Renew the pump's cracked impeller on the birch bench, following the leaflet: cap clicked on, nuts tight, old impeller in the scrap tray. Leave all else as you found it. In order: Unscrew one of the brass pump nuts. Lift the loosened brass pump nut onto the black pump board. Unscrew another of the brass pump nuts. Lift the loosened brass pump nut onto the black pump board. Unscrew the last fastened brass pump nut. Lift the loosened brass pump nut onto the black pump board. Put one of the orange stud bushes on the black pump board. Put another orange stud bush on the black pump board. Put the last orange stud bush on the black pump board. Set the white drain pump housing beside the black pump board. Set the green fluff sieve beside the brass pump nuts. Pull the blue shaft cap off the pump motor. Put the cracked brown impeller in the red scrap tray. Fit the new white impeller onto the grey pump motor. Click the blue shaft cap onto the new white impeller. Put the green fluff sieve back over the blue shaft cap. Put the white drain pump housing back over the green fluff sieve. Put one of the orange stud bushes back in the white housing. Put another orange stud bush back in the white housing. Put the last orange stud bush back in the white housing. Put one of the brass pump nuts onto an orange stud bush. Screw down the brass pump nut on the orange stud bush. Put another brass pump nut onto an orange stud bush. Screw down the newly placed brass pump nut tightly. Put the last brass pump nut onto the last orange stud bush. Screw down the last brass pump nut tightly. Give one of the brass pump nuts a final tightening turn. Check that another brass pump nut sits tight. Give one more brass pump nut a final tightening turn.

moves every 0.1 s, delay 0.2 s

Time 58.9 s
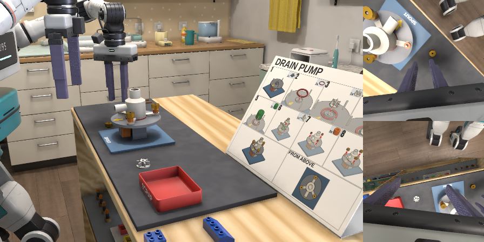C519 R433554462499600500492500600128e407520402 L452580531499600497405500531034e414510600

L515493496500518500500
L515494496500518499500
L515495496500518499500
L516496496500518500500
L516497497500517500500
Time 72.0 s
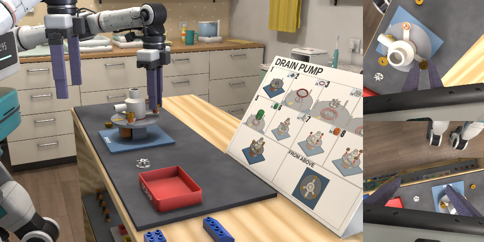C519 R434554462498600500492500600128e407520402 L479581514498600501538500593022e421523558

L500500499500486500500
L500500500500478500500
L500500500500469500500
L500500500500460500500
L500500500500455500500
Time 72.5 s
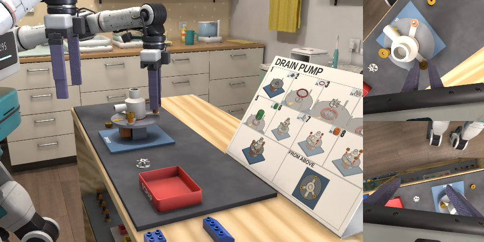C519 R434554462498600500492500600128e407520402 L479581513498600500511500599022e420523558

L500500500500453500500e499496497
L500500500500452500500
L500500500500452500500
L500500499500452500500
L500500499500452500500
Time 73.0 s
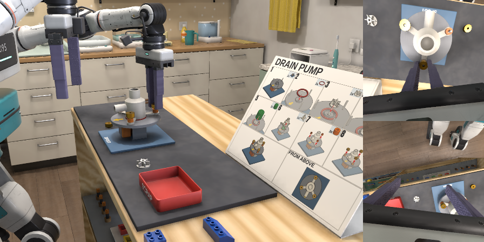C519 R433554462498600500492500600128e407520402 L481581512498600498431500572022e420521557

L500500499500452500500
L500500499500452500500
L500500499500452500500
L500500499500452500500
L500500499500452500500
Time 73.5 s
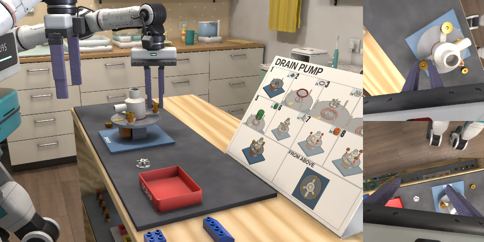C519 R433554462498600500492500600128e407520402 L483581513500600498401500488022e420521557

L500500499500452500500
L500500499500452500500
L500500499500452500500
L501500499500452500500
L501500499500452500500
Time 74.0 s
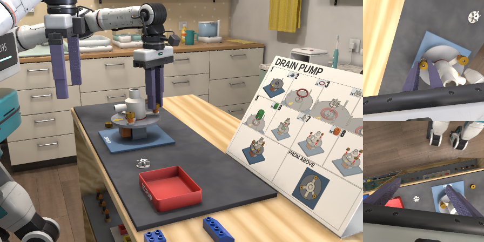C519 R433554462498600500492500600128e407520402 L484581515502600499450500413022e420521556

L501500499500452500500
L501499499500452500500
L501499499500451499500
L500499499500451499500
L500500500500452500500
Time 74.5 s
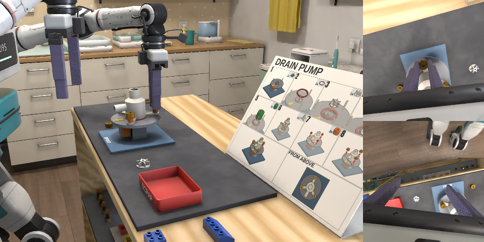C519 R433554462498600500492500600128e407520402 L483581517502600501540500408022e419521556

L501500500500452500500
L501500500500452500500
L501500500500452500500
L501500500500452500500
L500500500500453500500e499495500
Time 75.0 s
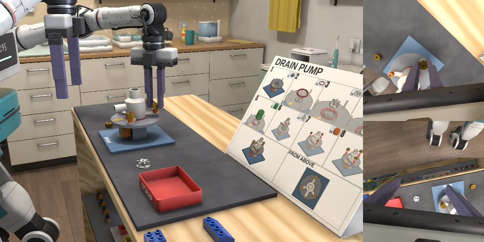C519 R433554462498600500492500600128e407520402 L480581517501600502597500477022e419520556

L500500500500465500500
L500500500500484500500
L500500500500496500500
hold
hold
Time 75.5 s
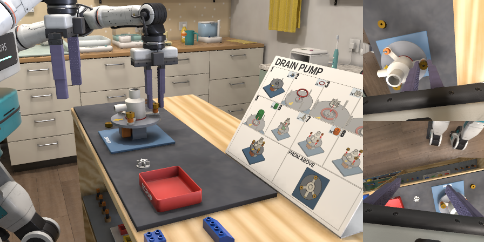C519 R434554462498600500492500600128e407520402 L479581516499600502593500536022e419519556

L500500500500488500500
L500500500500477500500
L500500500500480500500
L500500500500487500500
hold
hold
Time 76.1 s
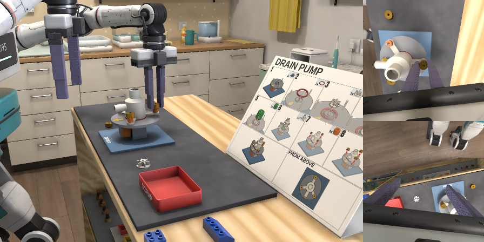C519 R434554462498600500492500600128e407520402 L479581516499600502582500557022e419518556

L500500500500500500500
hold
L500500500500500500515
L500500500500500500509
hold
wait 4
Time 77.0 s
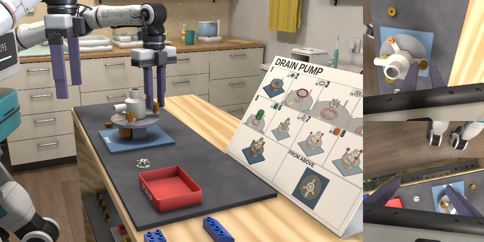C519 R434554462498600500492500600128e407520402 L479581515499600502579500562031e419518556

L500500500500504500500
L500500500500509500500
L500500500500518500500
L500500500500527500500
L500500500500535500500
L500500500500542500500
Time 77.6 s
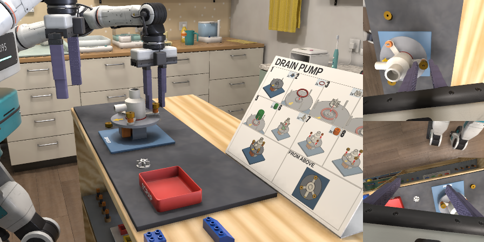C519 R434554462498600500492500600128e407520402 L479581516499600502587500549031e419519556

L500500500500546500500
L500500500500548500500
L500500500500548500500
L500500500500548499500
L500500500500548499500
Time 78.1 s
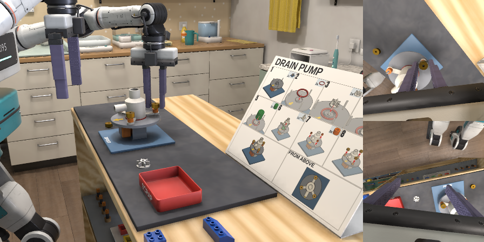C519 R434554462498600500492500600128e407520402 L481581517500600502596500471031e419520556

L500499500500548500500
L500500500500548500500
L500500500500548500500
L501500500500548500500
L501500500500548500500
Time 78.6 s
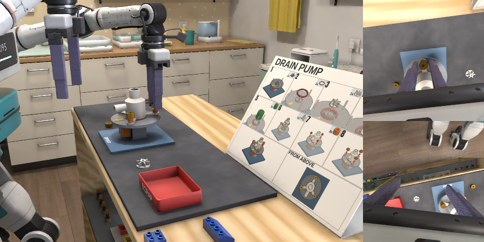C519 R434554462498600500492500600128e407520402 L483581517502600501534500406031e420520557

L500500500500548500500
L500500501500548500500
L500500501500548500500
L500500500500548500500
L500500499500548500500
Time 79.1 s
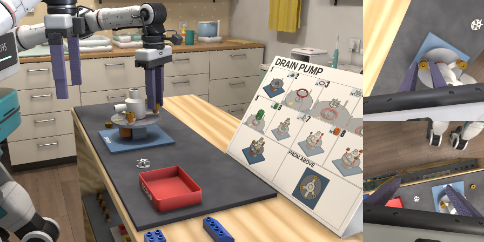C519 R434554462498600500492500600128e407520402 L484581515502600499445500417031e420521557

L500500500500548500500
L500500500500548500500
L500500500500548500500
L500500499500548500500
L500500500500548500500
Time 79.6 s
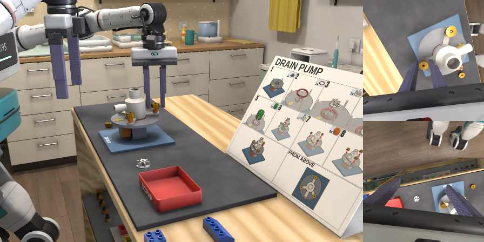C519 R434554462498600500492500600128e407520402 L483581512500600497400500494031e420521557

L500500500500548500500
L500501500500548500500
L500501500500548500500
L500500500501548500500
L499499500501547500500
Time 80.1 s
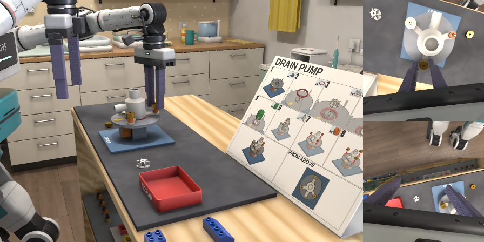C519 R434554462498600500492500600128e407520402 L481581512498600498435500576031e420522557

L499500499500545500500
L500500500500539500500
L500500501500531500500
L500500500500521500500
L500500500500512500500
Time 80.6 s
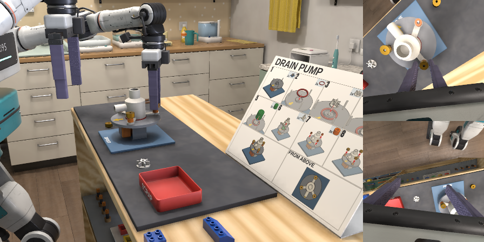C519 R434554462498600500492500600128e407520402 L479581513498600500516500599031e420522557

L500500500500506500500
hold
L500500500
L500500500500499500469
hold
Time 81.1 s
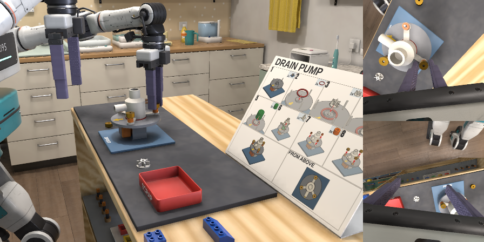C519 R434554462498600500492500600128e407520402 L479581514498600501538500593031e420523558

hold
hold
hold
hold
hold
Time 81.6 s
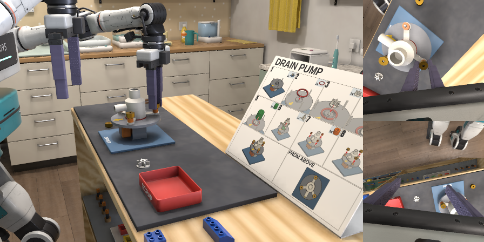C519 R434554462498600500492500600128e407520402 L479581514498600501537500593024e420523558

L500500499500496500500
L500500499500491500500
L500500499500482500500
L500500500500474500500
L500500500500465500500
L500500499500457500500
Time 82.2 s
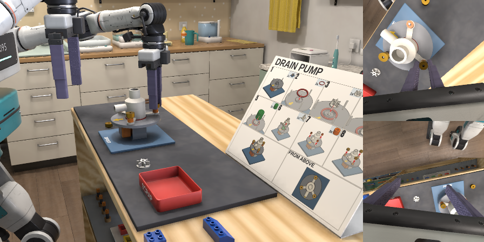C519 R433554462498600500492500600128e407520402 L479581514498600501522500597024e420523557

L500500499500454500500
L500500499500453500500
L500500499500452500500e499495500
L500500499500452500500
L500500499500452500500
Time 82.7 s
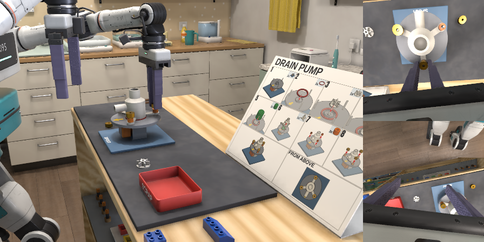C519 R433554462498600500492500600128e407520402 L480581512498600499446500584024e420522557

L500500499500452500500
L500500500500452500500
L500500500500451500500
L500500500500451500500
L500500500500452500500
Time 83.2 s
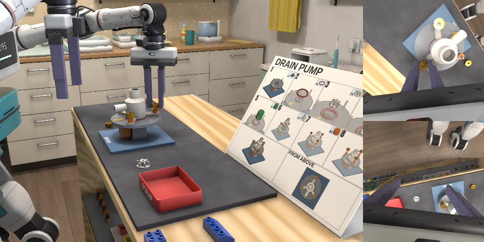C519 R433554462498600500492500600128e407520402 L483581512500600498400500507024e420521557

L500500500500452500500
L500500500500452500500
L500500499500452500500
L501499499500452500500
L501500500500452500500
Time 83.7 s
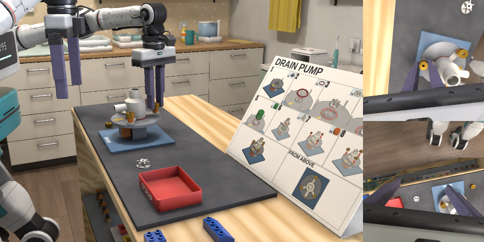C519 R433554462498600500492500600128e407520402 L484581514502600498435500424024e420520557

L501500500500452499500
L501500500500452499500
L501500500500452500500
L501500500500451500500
L501500500500451500500
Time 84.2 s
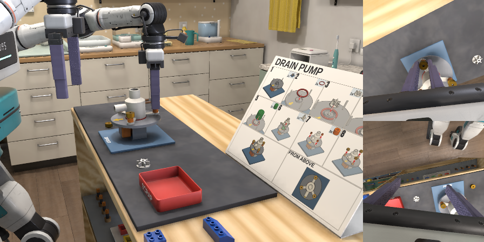C519 R433554462499600500492500600128e407520402 L483580517502600500522500402024e420520557

L501500499500452500500
L501500499500452500500
L501500500500452500500
L500500500500452500500
L500500500500453500500
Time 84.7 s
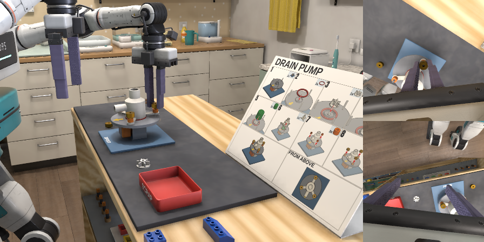C519 R433554462499600500492500600128e407520402 L481580517501600502591500459024e420520556

L500500500501457500500
L500500500500474500500
L500500500500491500500
hold
hold
